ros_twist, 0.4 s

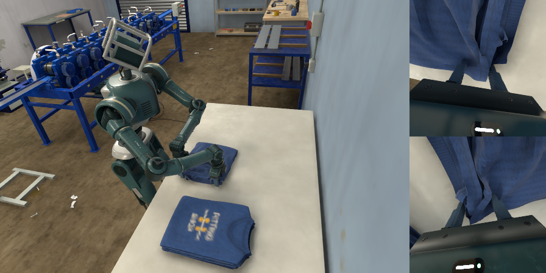R 494 -118 817, 1 13 -99, 9 99 13, 58. L 296 -100 818, 2 16 -99, -9 -98 -17, 48. Base. Camera 752 -1090 1817, -25 77 -58, 96 26 -7

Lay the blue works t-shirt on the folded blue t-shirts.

right_twist: {linear: {x: 0.001, y: 0.014, z: 0.000}, angular: {x: 0.05, y: -0.01, z: 0.00}}
right_gripper: {position: 0.048}
left_twist: {linear: {x: -0.001, y: 0.008, z: -0.001}, angular: {x: 0.06, y: 0.00, z: 0.00}}
left_gripper: {position: 0.039}
cmd_vel: {linear: {x: 0.000, y: 0.000}, angular: {z: 0.000}}
